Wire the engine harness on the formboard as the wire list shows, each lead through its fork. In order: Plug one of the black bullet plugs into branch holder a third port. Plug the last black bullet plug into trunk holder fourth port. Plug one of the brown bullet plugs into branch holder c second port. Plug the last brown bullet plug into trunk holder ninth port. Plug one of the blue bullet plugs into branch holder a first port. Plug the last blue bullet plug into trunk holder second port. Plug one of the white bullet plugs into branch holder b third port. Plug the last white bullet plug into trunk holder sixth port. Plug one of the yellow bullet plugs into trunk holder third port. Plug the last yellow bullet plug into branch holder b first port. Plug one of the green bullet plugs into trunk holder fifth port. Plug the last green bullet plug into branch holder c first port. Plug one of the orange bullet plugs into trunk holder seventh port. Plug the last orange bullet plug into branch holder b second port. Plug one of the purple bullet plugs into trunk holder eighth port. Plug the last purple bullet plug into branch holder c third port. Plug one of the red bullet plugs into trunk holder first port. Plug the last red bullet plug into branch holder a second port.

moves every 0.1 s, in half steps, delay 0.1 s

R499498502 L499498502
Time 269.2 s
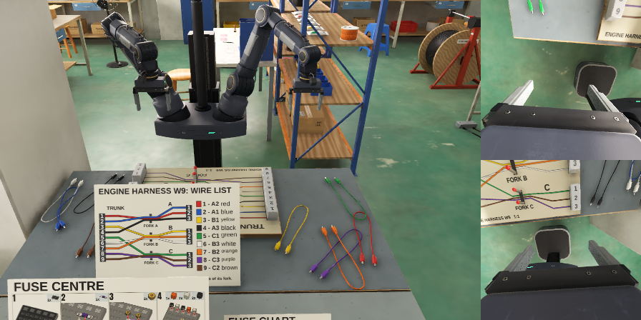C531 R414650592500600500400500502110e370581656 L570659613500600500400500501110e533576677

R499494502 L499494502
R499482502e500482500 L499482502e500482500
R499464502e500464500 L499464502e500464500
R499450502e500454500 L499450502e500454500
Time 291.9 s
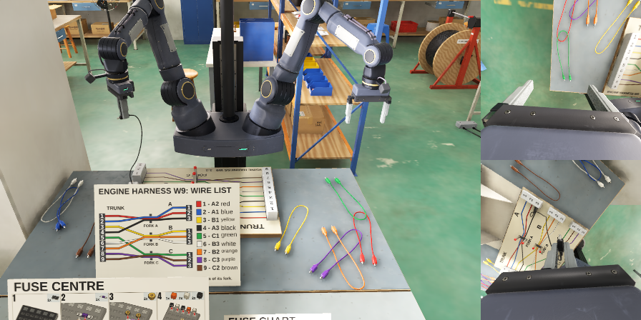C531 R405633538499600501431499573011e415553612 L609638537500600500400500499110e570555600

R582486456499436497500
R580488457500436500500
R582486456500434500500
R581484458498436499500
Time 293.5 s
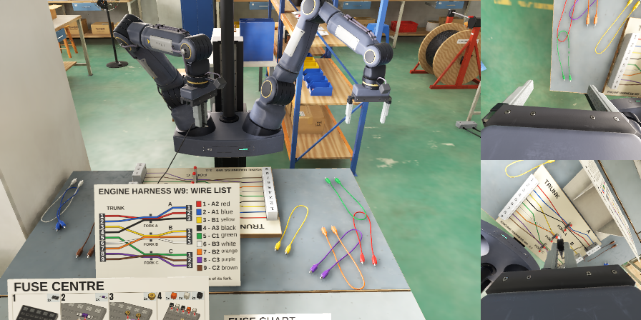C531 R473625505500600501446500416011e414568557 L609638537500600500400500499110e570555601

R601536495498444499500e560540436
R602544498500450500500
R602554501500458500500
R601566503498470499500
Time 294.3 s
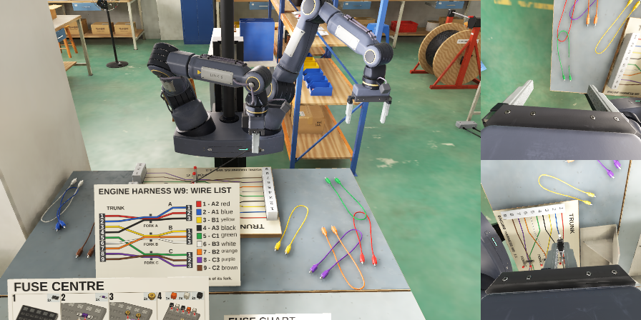C531 R515649503499600500498500400011e444584535 L609638537500600500400500499110e570555601

R553586502
R546586502
R539584500
R532582501
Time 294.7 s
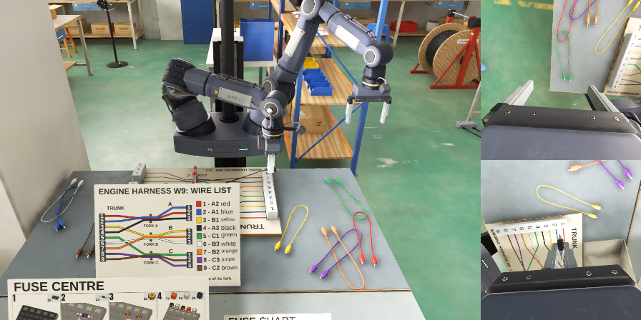C531 R527668503499600500498500400011e455595530 L609638537500600500400500499110e570555601

R525578501
R516572500
R512570500e517544487
R511566502e516544489
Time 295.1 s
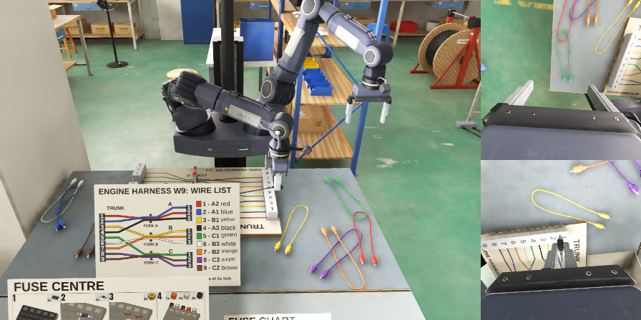C531 R533687503499600500498500400011e462606527 L609638537500600500400500499110e570555601

R508562502e517540491
R505544503e512528496
R502518501
R499502502
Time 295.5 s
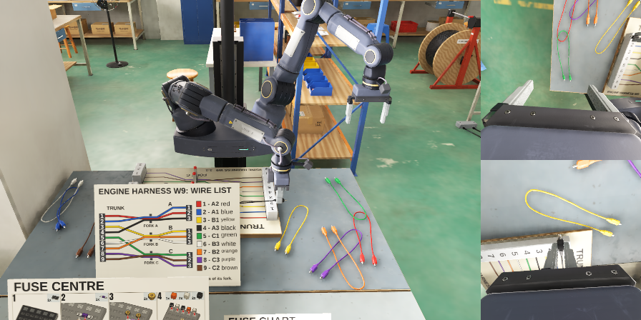C531 R534698503500600500498500400011e465612526 L609638537500600500400500499110e570556601

hold
hold
R488508516
R476518532
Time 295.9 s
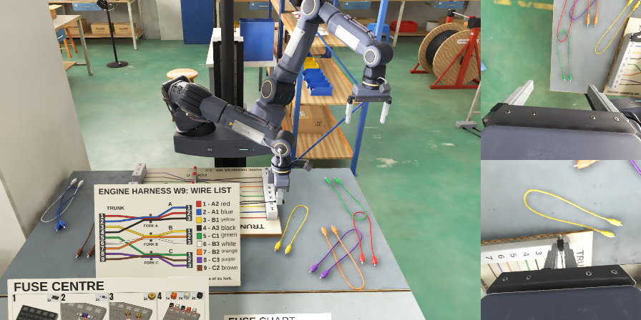C531 R534699504500600500498500400011e464611526 L609638537500600500400500499110e570555601

R462514543500498500500
R456506550
R454500554500498500500
R453500555
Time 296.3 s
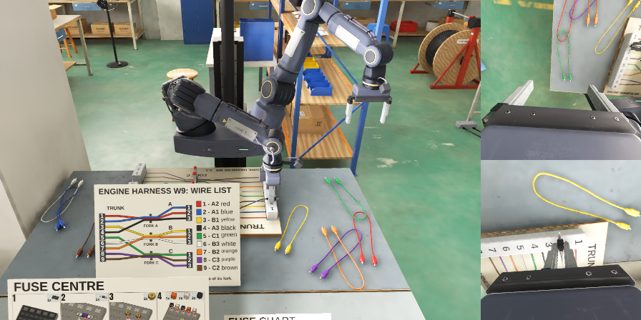C531 R527702512500600500499500400011e459608525 L609638537500600500400500499110e570555601

R454500554502498501500e465478500
R455504552502498501500
R462512543500498500500
R472522530500498500500
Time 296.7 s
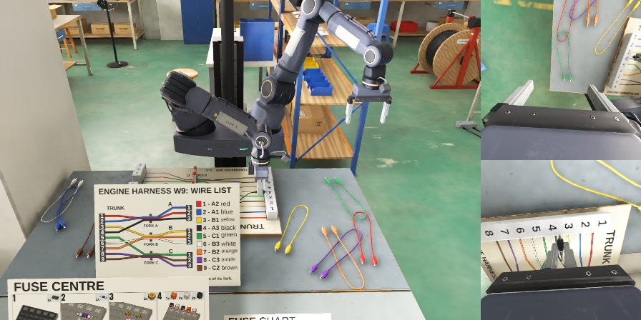C531 R517703524500600500500500400011e451601526 L609638537500600500400500499110e570555601

R487528518
R496532507
R499520502
hold
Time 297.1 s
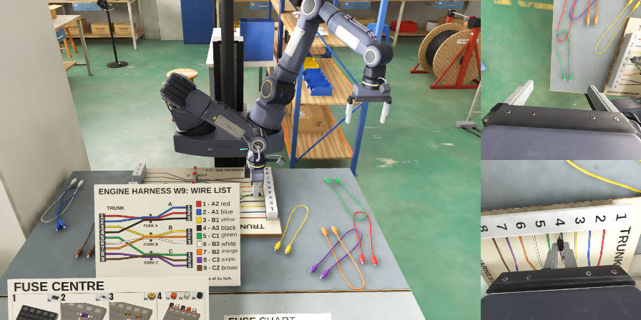C531 R515709526500600500501500400011e452604525 L609638537500600500400500499110e570555601

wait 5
R496500502
hold
hold
hold
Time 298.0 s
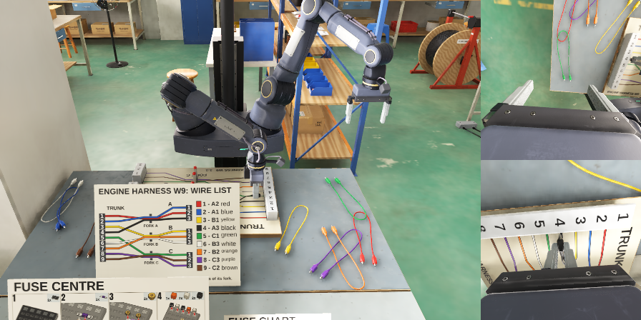C531 R515709526500600500501500400011e452604525 L609638537500600500400500499110e570555601

R503498499
R507496497500502500500
R513496498
R516498500
R516500500
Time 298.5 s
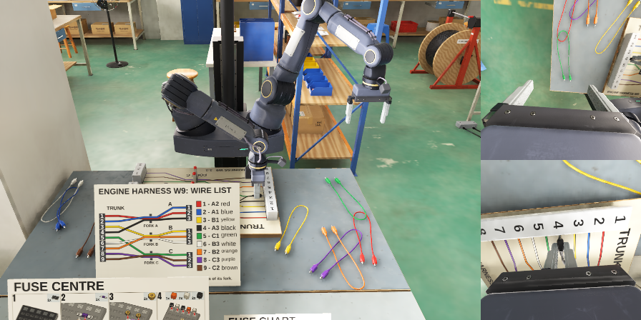C531 R517709525500600500500500400011e453604525 L609638537500600500400500499110e570555601

R517498499
R522498499
R523498500
R519498500
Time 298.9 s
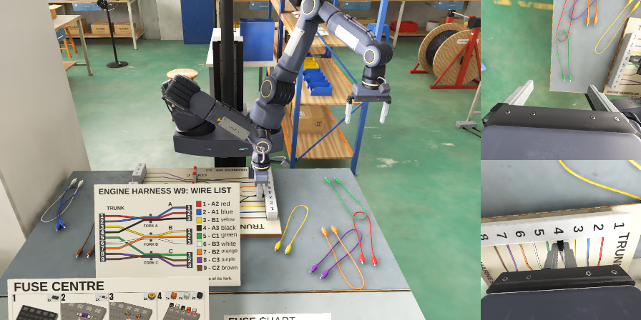C531 R519709525498600501500501400011e456605525 L609638537500600500400500499110e570555600

hold
R511498502
R506498501
R502498501
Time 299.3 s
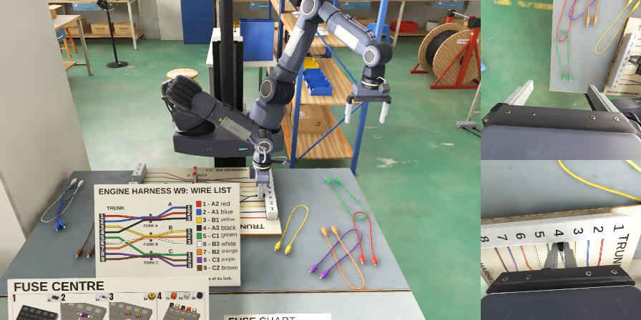C531 R519709525498600500500500400011e456605525 L609638537500600500400500499110e570555600

R499498502
hold
hold
hold
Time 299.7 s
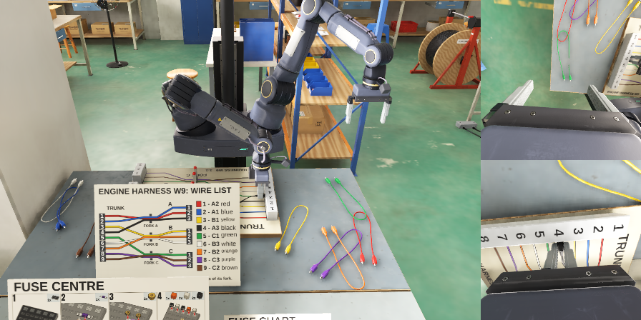C531 R519709525499600500500500400011e456605525 L609638537500600500400500499110e570555601

R501496503500500500514
R501496503500500500512
hold
R497498501499500497500
R495488501
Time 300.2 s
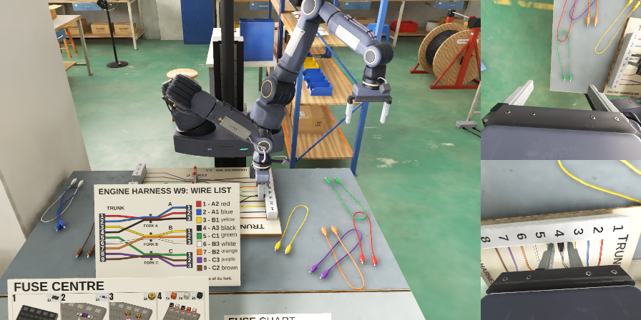C531 R520708525499600500500500400024e456605525 L609638537500600500400500499110e570555601

R495466501e485488502
R490436501500502500500
R475412494500504500500
R451408489500512500500
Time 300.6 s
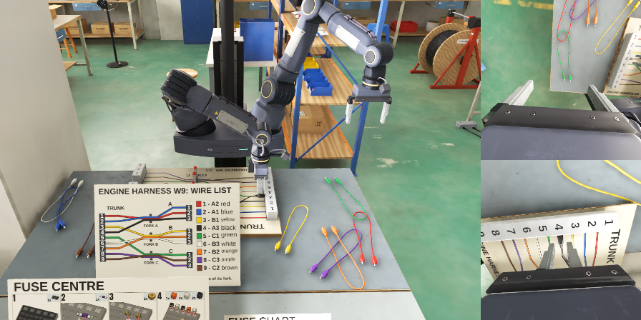C531 R517697524500600500499500400023e450597527 L609638537500600500400500499110e570555601

R420430485500522500500
R399458481500530500500e409460522
R390484478502534501500e410474521
R384496475502538501500e413478524
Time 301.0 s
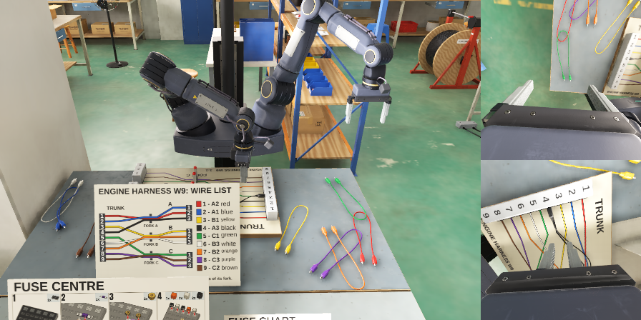C531 R498687520500600500479500402023e432588532 L609638537500600500400500499110e570555601

R380500474500538500500e414478530
R382500475499536502500e419480533
R386500473499534502500
R387500471500536500500
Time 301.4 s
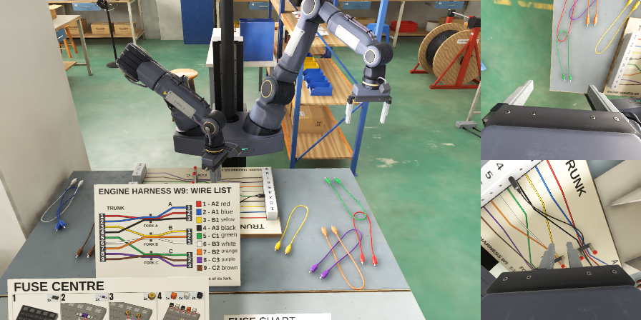C531 R474687514500600500454500411023e414583539 L609638537500600500400500499110e570555601

R383502474500536500500
R384502475500536500500
R384504472502536501500
R383502469500536500500e449502534
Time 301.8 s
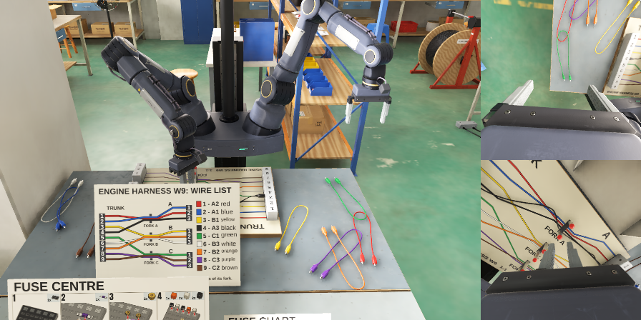C531 R449687508500600500432500427023e402581548 L609638537500600500400500499110e570555601

R379500472499536502500e451504536
R380498474499536502500
R387498474500536500500
R388500472500536500500
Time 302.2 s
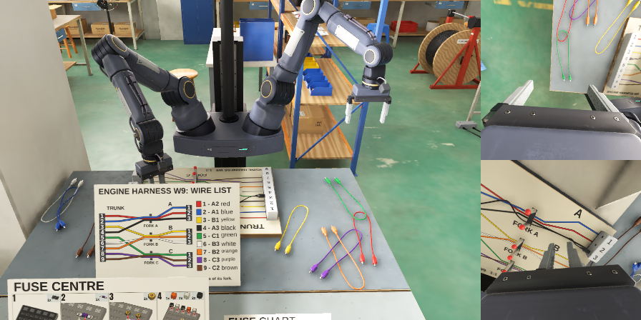C531 R428687502500600500417500444023e394581554 L609638537500600500400500499110e570555601

R385500470499536502500
R384498472499536502500
R380494474500538500500e469520512
R383496469500536500500e470530503
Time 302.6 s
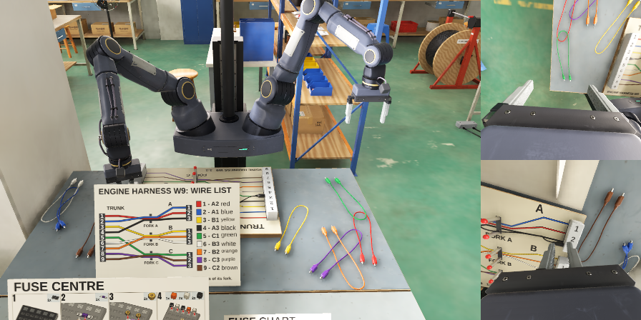C531 R403687496500600500405500469023e388583558 L609638537500600500400500499110e570555601

R391504460499534502500e477540488
R403516444499530502500
R420528428500526500500
R437534418500520500500
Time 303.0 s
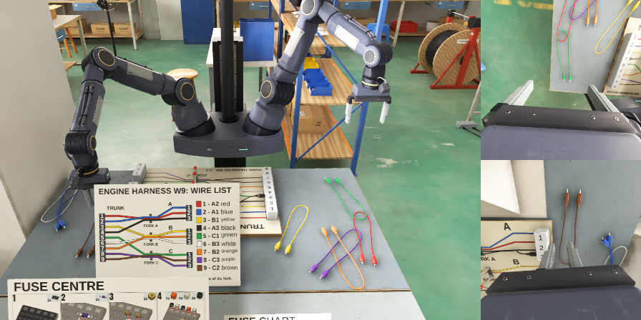C531 R379690483500600501400500494023e382596553 L609638537500600500400500499110e570556601

R452540413499514502500
R468534425499510502500
R480526444499506502500
R487514467
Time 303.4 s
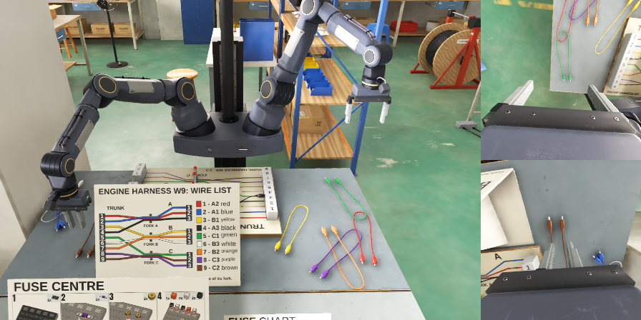C531 R371697468500600501400500503023e386613540 L609638537500600500400500499110e570555601

hold
hold
R502498501
hold
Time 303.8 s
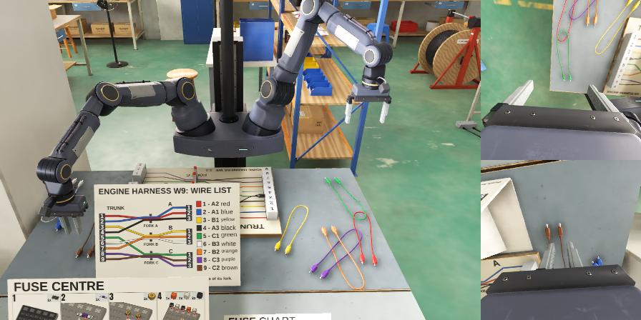C531 R370698466500600501400500503023e387615538 L609638537500600500400500499110e570555601

hold
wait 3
R502498504
hold
R501498503500502500500
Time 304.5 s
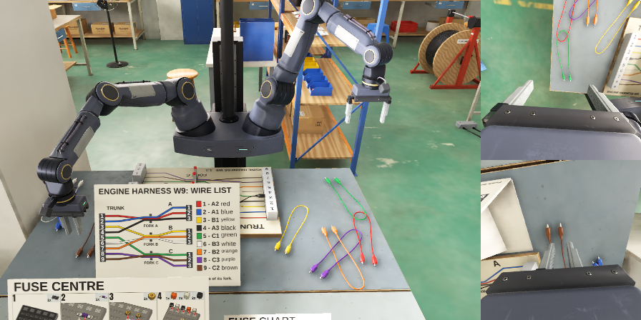C531 R371698466500600501400500503023e387615539 L609638537500600500400500499110e570555601

hold
R502498501
R502502501
R500522500500502500500
R501544498500504500500
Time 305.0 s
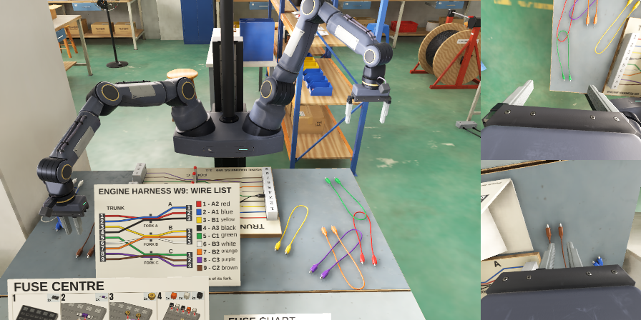C531 R371699466500600501400500504023e387616538 L609638537500600500400500499110e570555601

R501558498500504500500
R500556500
R499550502499502502500
R500542504
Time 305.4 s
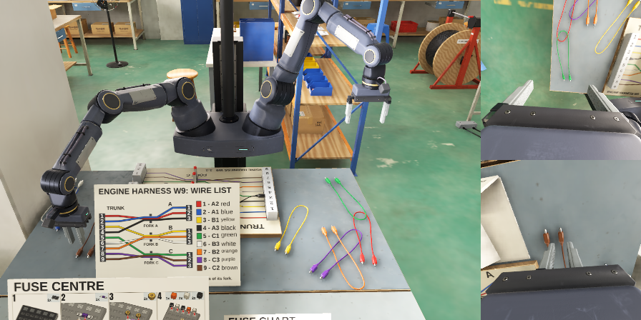C531 R371709465500600501400500506023e388623536 L609638537500600500400500499110e570555601

R501536503
R499528502
R500516500498500499500
hold
